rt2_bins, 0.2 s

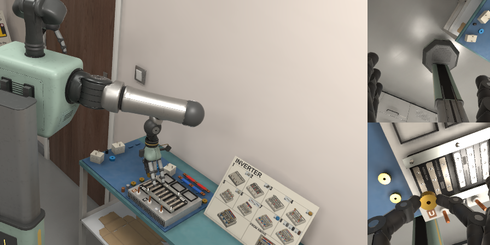R 323 -387 118, -7 -8 -99, -63 -77 11, 17, tips 0 -19 144, 23 81 144, 0 16 146, -23 88 141. L 438 209 547, 0 0 -100, 0 -100 0, 126, tips 0 76 145, 23 -74 147, 0 -74 147, -23 -74 147. Base. Camera -1084 -878 1239, 84 22 -49, 33 -93 14

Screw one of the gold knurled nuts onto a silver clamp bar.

0 113 122 130 128 128 198 250 128 128 128 128 128 128 128 128 128 128 128 128 128 128 128 128 128 128 0 128 128 128 128 128 128 128 128 128 128 128 128 128 128 128
